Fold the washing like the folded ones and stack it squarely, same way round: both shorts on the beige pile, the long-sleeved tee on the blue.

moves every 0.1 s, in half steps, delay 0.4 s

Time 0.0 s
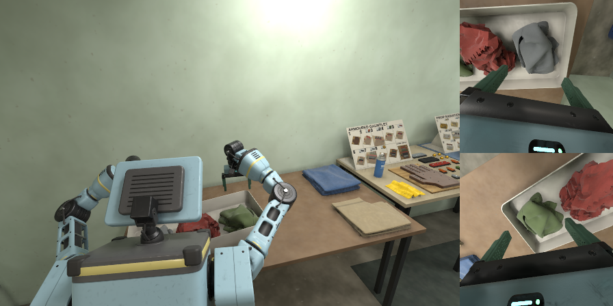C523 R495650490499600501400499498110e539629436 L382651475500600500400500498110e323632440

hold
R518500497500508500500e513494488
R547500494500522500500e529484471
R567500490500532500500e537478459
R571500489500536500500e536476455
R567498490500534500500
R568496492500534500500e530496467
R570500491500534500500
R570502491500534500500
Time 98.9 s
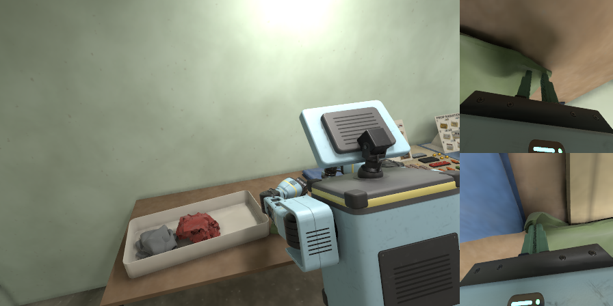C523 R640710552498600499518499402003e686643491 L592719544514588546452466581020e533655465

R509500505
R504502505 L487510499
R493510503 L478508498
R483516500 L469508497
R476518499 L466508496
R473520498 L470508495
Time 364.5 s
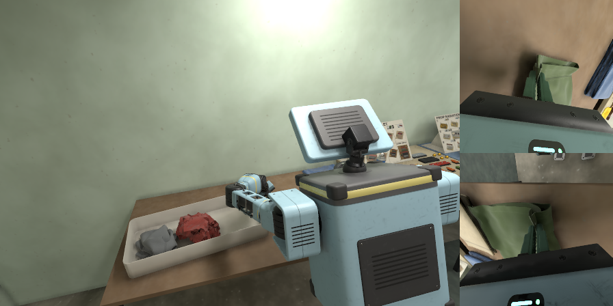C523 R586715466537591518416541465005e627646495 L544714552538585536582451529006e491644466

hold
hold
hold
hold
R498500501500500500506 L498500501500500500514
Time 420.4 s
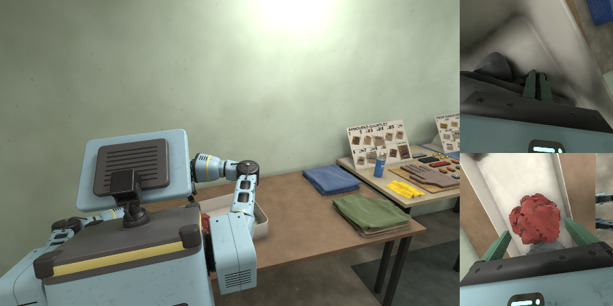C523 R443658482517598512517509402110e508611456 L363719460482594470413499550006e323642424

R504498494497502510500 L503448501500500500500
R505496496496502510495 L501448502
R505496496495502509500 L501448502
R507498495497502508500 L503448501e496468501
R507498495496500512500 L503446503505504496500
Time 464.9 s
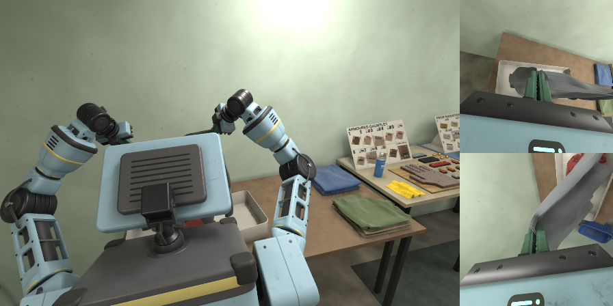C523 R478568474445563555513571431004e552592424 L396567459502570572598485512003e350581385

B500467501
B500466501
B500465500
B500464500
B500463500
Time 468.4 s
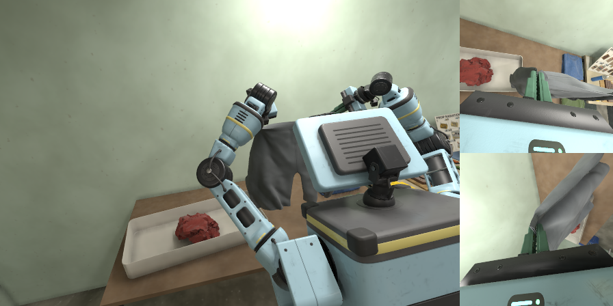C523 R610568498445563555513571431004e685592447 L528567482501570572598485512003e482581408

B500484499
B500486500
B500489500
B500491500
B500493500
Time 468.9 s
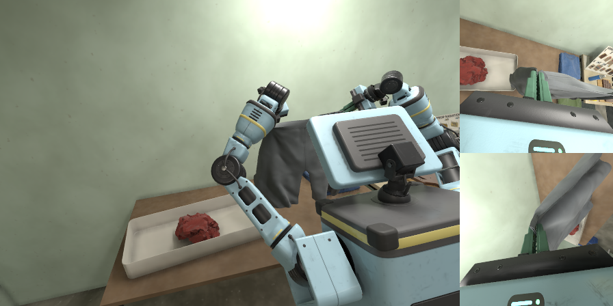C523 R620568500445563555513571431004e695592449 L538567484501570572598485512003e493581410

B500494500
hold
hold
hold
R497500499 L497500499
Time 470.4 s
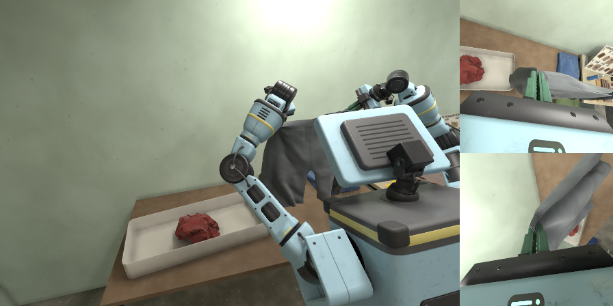C523 R625568500445563555513571431004e699592450 L543567485501570572598485512003e498581411

R508522467 L505520464
R507520465499502498500 L505520464
R508520467499502498500 L506520465
R506522467 L504518466
R506522467501502497500 L504518468
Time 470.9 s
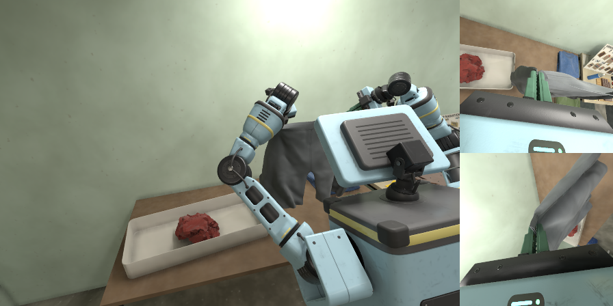C523 R625570496446563556513572431004e703594449 L544570480501570572598485512003e495583409

R507522465 L504518468500502500500
R506522465499502498500 L504520468
R504522466 L504520468
R504520466500502500500 L504520468
R506520467 L504522468
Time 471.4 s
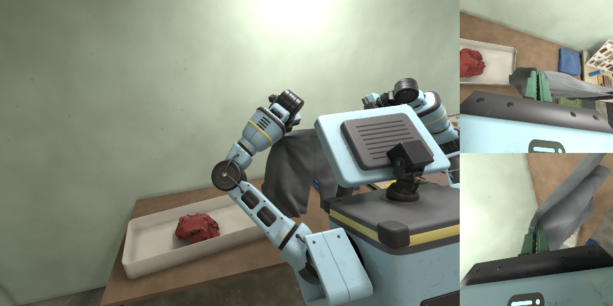C523 R627576487448564557513572432004e708597448 L545575472502569572598485512003e490585407

R505526470499502498500 L504526468498500501500
R506530472497500497500 L505530470496500500500e487506488
R505532474495500498500 L504532473494500500500
R507532474493500499500 L505532474494500500500
R507532475493500499500 L506532476494500500500
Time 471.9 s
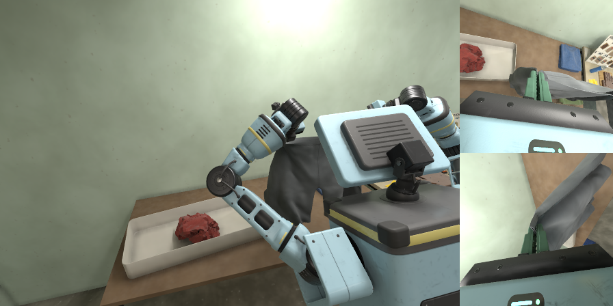C523 R628582479449564557512571431004e712599446 L547581463502570572598485512003e486588404

R506530476496500500500e518508491 L506532476494500500500e490498485
R506532476496500500500 L505530474494500500500e488490477
R507530474493500499500 L506530472494500500500
R505530474493500499500 L506530472494500500500
R504532479495500498500 L503532475494500500500
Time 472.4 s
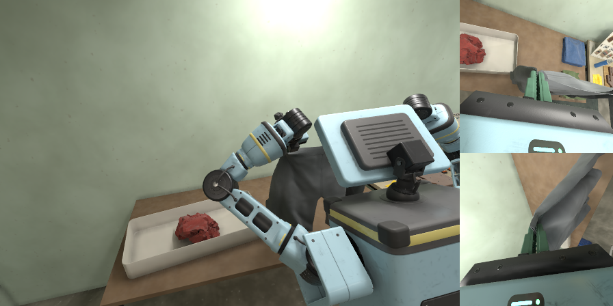C523 R629591472450568554513568428004e716602445 L548590457502573568598486512003e483589401

R503534490496500500500 L501534487
R502534499496500500500 L499536498496500501500
R501534504496500500500 L497536503494500502500
R500534504496500500500 L497534503494500500500
R501534502496500500500 L500534504496500500500e495510498
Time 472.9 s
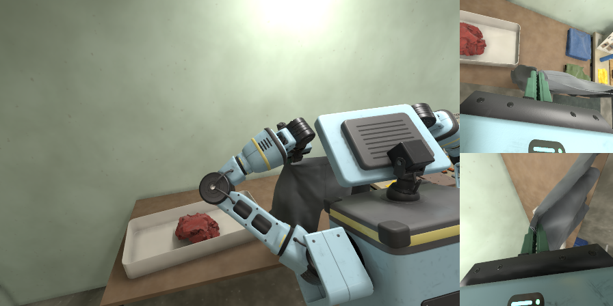C523 R630599466451571551514564424004e719606443 L549598450502576565598486513003e481591399

R501532502496500500500 L500532504496500501500
R502520499497500499500 L498520501
R502504499
hold
hold
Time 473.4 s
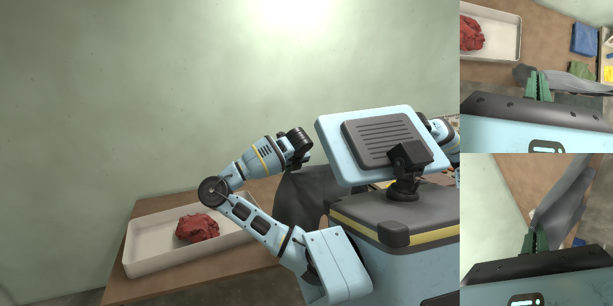C523 R630609467451573548514561422004e721611443 L549608452502579561598487514003e480594399

hold
hold
L500498500
hold
hold
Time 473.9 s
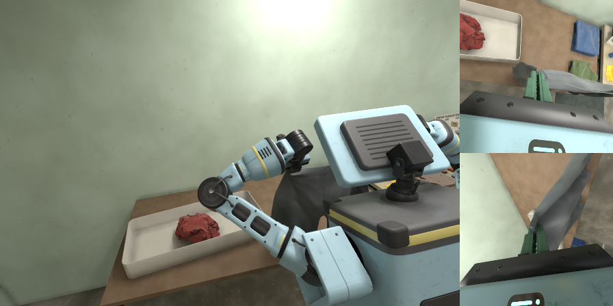C523 R630609467451573548514560422004e721611443 L549609452502579561598488514003e479595399

hold
hold
hold
hold
hold
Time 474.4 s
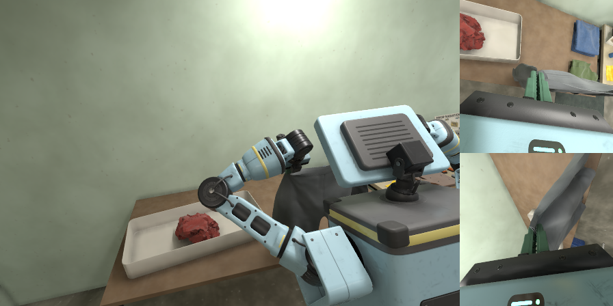C523 R630609467451573548514560422004e721611443 L549608452502579561598488514003e479595399

hold
hold
hold
hold
hold
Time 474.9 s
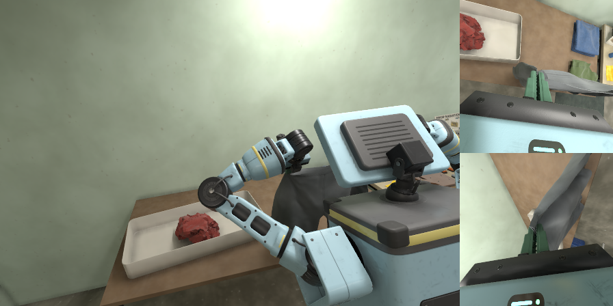C523 R630609467451573548514560422004e721611443 L549608452502579561598488514003e479595399

hold
hold
hold
hold
hold
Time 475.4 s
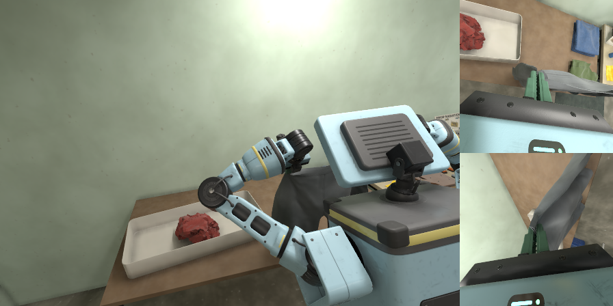C523 R630609467451573548514560422004e721611443 L549608452502579561598488514003e479595399

hold
hold
hold
hold
hold
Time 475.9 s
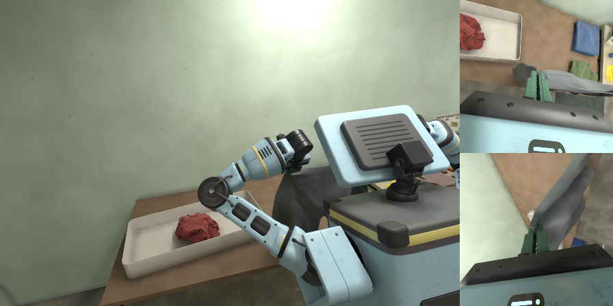C523 R630609467451573548514560422004e721611443 L549608452502579561598488514003e479595399

hold
hold
hold
hold
hold
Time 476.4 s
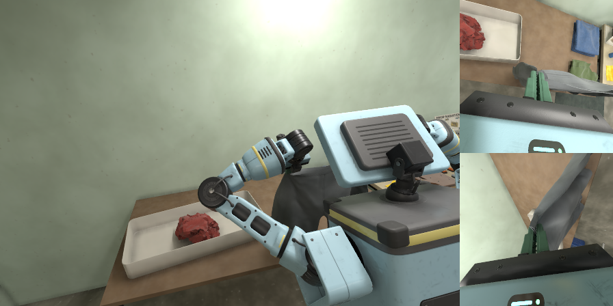C523 R630609467451573548514560422004e721611443 L549608452502579561598488514003e479595399

R498514516497500499500e504504499 L495514515498500501500
R495528530 L493530531496498501500
R493536537496500500500 L490538541494498502500
R494536539496500500500 L492536540495500504500
R494534539496500500500 L492534538495500504500
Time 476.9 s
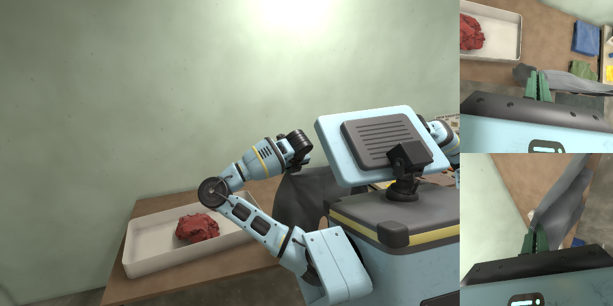C523 R630610468452574547515560421004e721612443 L549609453502580560598488514003e479595400

R493532537496500500500 L489534537
R493532537496500500500 L490534539496498501500
R493534537 L490534541495498504500
R494536539497500499500 L492536540495500504500
R494536539496500500500 L492534540497500503500
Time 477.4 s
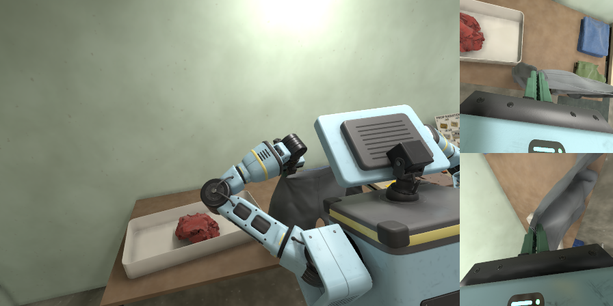C523 R628620478452576544515556419004e720617444 L547619463499582557598490515003e480600404

R494536539496500500500 L492534538497500503500
R494538539496500500500 L492534538495500504500
R494538539 L493536537497498503500
R493538537499500498500 L495536536497498503500
R495536536 L493536535
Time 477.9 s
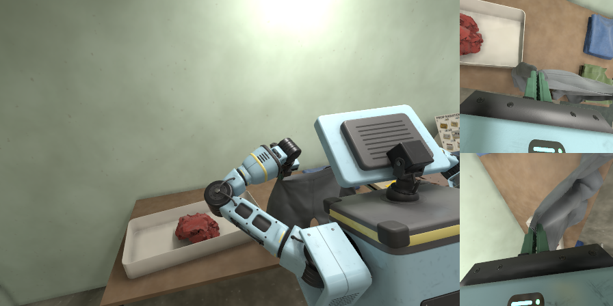C523 R626629488452578541516553417004e718622446 L545628474497585553599493516003e482605408

R495536536498500501500 L491538536499500503500
R493536535498502501500 L491540536498500505500e510510513
R493538537e488510507 L491538536
R493538537500500500500 L492536538500498504500
R494536539498500501500 L492538538498498505500
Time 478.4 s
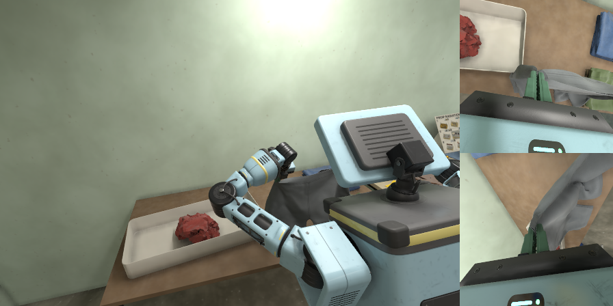C523 R625640498452579539516551416004e715627448 L543638483495586551598496517003e485610412

R494538539497500499500 L492540538
R494538539 L492540538499500503500
R496536538 L491540536497498503500
R493534537498500501500 L491538536
R493534537 L493536537500500504500
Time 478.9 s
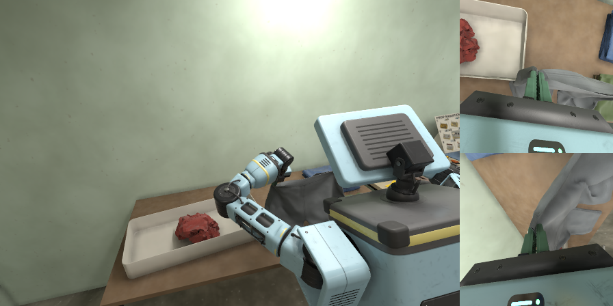C523 R623650508453580537516549415004e711631450 L541648493492587549598500518003e488613417

R493538535 L492536540498500505500
R493538537499502498500 L494536539
R493534535 L494534535500498504500
R496520521500500500500 L496520521
R499506507
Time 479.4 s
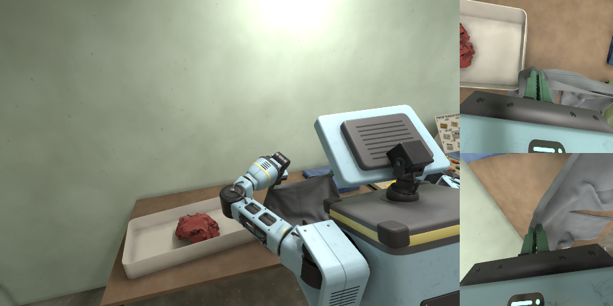C523 R621660518453580536516548414004e706635453 L539658503489588547598502519003e493618421

hold
hold
L498502501
R500500500
hold
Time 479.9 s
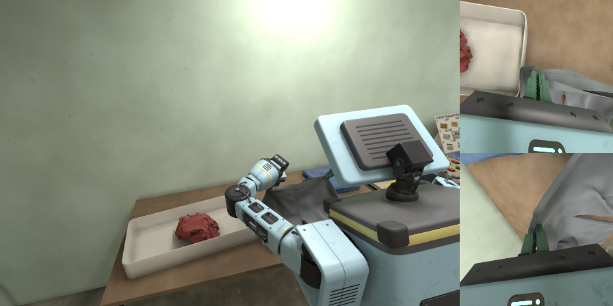C523 R620664523453581536516548414004e702637454 L539663508487588547598504519003e496620424

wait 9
R501500497 L501500497
R502500495 L502500495 B502500500
R501500493 L501500491 B504500500
R501500493 L501500491 B505500500
R502500488 L500500489 B507500500
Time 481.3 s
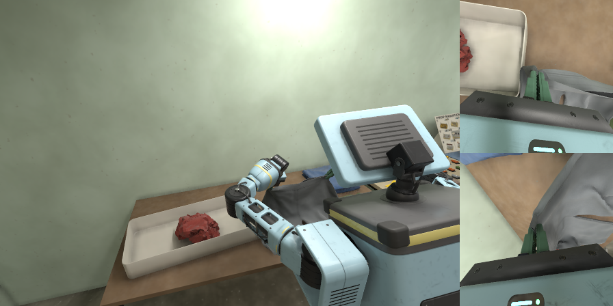C523 R620664523453581536516548414004e702637454 L539663508487588547598504519003e496620424

R504498483 L502500484 B508500500
R503498481 L503500481 B509500500
R504500479 L503500480498500501500 B510500500
R506500476 L504500477 B512500500
R506500476e516494491 L505500474 B513500500
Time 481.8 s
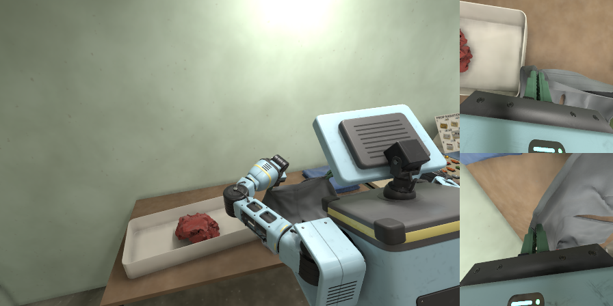C523 R620664523453581536516548414004e704637456 L539663508487587547598504519003e494620426

R505500474 L504500473 B513500500
R504498473 L503500471 B514500500
R506502467 L504502468 B515500500
R507500469 L505500470 B516500500
R507500469 L504500468 B516499500
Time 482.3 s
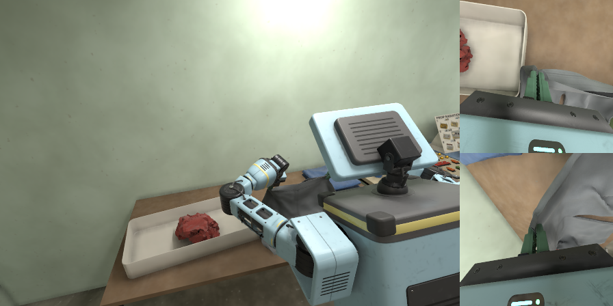C523 R620664523453581536516548414004e707637460 L539663508487588546598504519003e490620429

R506500467 L506500465e487492488 B517499500
R507498465 L507498465 B517500500
R506498465 L506498467 B517500500
R504500468 L504500466 B517500500
R506502467 L506500465 B517500500
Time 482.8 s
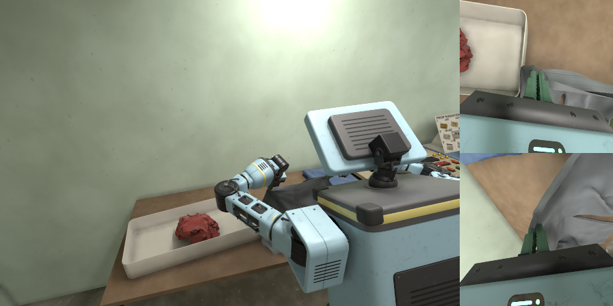C523 R620664523453581536516548414004e711638465 L539663507487588546598504519003e485619435

R508500467 L506500467 B516500500
R506498467 L506500467 B516500500
R506500467 L504500468 B515500500
R505500470 L503500471 B515500500
R504500473 L504500473 B514500500
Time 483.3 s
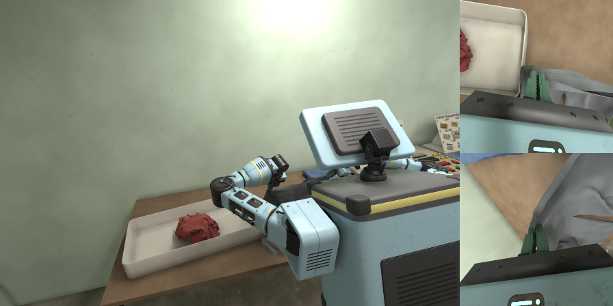C523 R620664523453581536516548414004e713638471 L539663507487588546598504519003e481619441

R505498474e511490491 L504500473 B513500500
R506500476 L505500474 B512500500
R506498476 L504500477 B511500500
R504502479 L503502480 B510500500
R504498483 L501500482 B509500500
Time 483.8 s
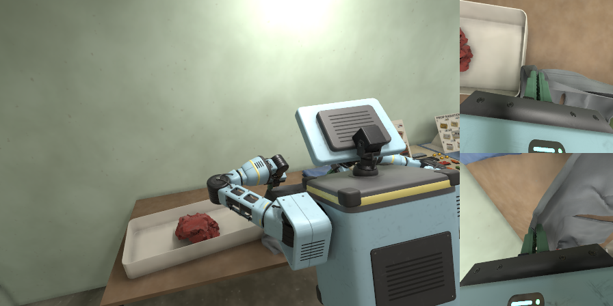C523 R620665522453581536516548414004e716637476 L539663507487588546598504519003e477619446

R502498484 L502498484 B508500500
R502500488 L502498488 B506500500
R503500490 L503500490 B505500500
R501500493 L501500493
B502500500
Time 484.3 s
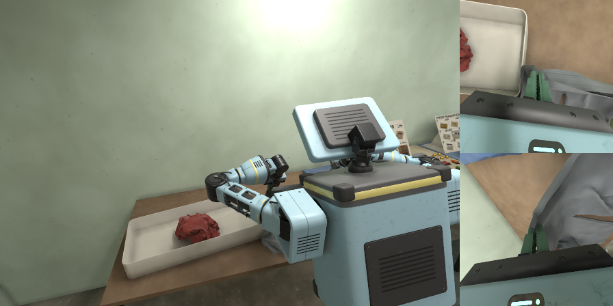C523 R620664522453581536516548414004e717636479 L538663507487588546598504519003e475619450

R501500497
hold
hold
hold
hold
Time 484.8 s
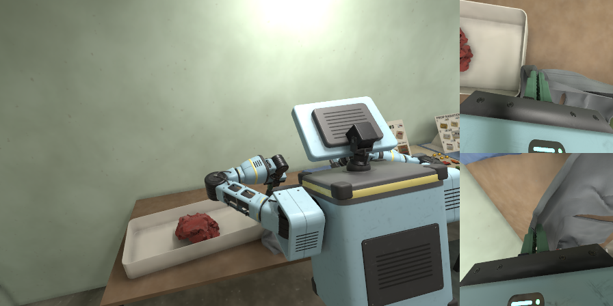C523 R619665522453581536516548414004e717637480 L538663507487588546598504519003e475619452

R497514514 L497514514499500503500
R495530530 L494530528497498503500
R494538539498500501500 L493540535495498504500
R494534539 L492536538498500505500
R495534536 L493534537498500505500
R496534534499500498500 L494536535495498504500
R495534536497500499500 L493536537495498504500
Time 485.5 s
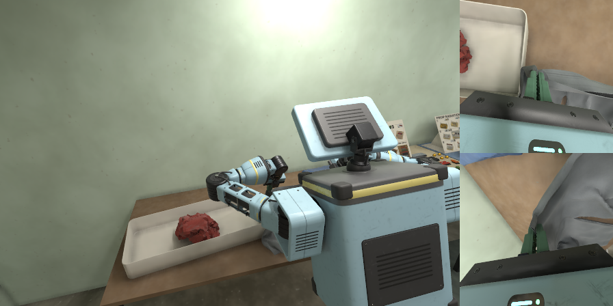C523 R619670528453581536516547413004e715639481 L538668512485589544598507520003e477621454

R496536538 L492538540498498505500
R496536538 L494538539498500505500
R498534538 L495536536498500505500
R497534536500500500500 L495536536497498503500
R497536536497502499500 L493536537497498503500
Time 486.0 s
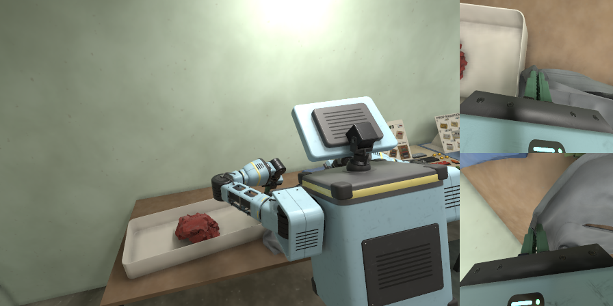C523 R617679537453582534516546413004e711643483 L536678522481589541597511521003e482626459

R493536537 L493536537496500506500
R494534539 L493536537496500506500
R495534536500500500500 L493536537498498505500
R494532535498500501500 L493534535498498505500
R494534535 L492534533497498503500
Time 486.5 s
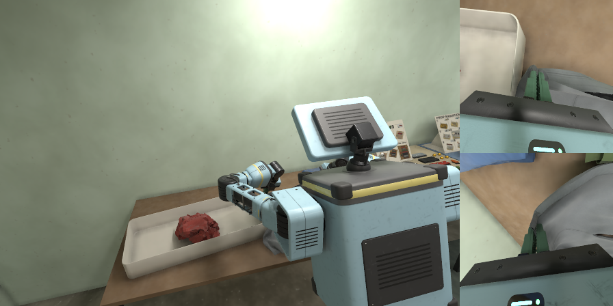C523 R616689547454582533516545412004e705647486 L535688532477590537597516521003e488630463

R493536535 L493534535497500503500
R493536537499500498500 L493532535497500503500
R493532537 L493530535
R493528537e467502513 L493528537498500501500
R493528537498500501500 L493528537496500501500
